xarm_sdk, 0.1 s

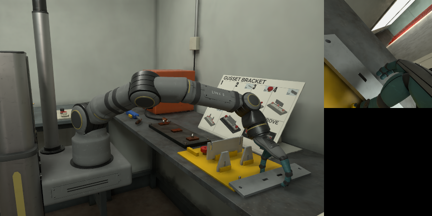R 479 -419 12, 0 0 -100, 0 -100 0, 62, tips 13 5 105, 18 79 105, 3 80 105. Base. Camera -94 -807 336, 47 86 -21, 88 -47 1
arm.set_servo_cartesian([479.5, -418.8, 11.9, -179.8, 0.1, -0.2])
arm.set_gripper_position(657)
arm.move_thumb(13.5, 4.7, 105.3)
arm.move_index(17.7, 79.4, 105.1)
arm.move_middle(3.4, 79.9, 105.0)
base.move(0.0, 0.0, 0.0)

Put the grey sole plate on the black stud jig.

arm.set_servo_cartesian([480.3, -418.9, 11.1, -178.2, 0.0, -0.5])
arm.set_gripper_position(687)
arm.move_thumb(12.5, 2.5, 105.4)
arm.move_index(17.7, 79.1, 105.1)
arm.move_middle(3.6, 80.4, 105.3)
base.move(0.1, 0.1, 0.0)
